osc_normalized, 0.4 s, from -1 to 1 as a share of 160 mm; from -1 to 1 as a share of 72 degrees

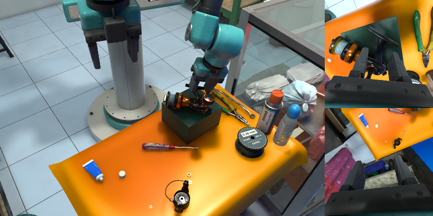R 724 -170 434, -4 -2 -100, 1 100 -2, 60. L 573 113 149, -18 -22 -96, 17 95 -25, 42. Camera 1167 -238 731, -66 25 -71, 35 94 0

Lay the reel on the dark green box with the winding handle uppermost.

[0.000, 0.000, 0.000, 0.000, 0.000, 0.000, -0.27, 0.071, 0.087, 0.406, -0.001, -0.002, 0.001, -0.32]
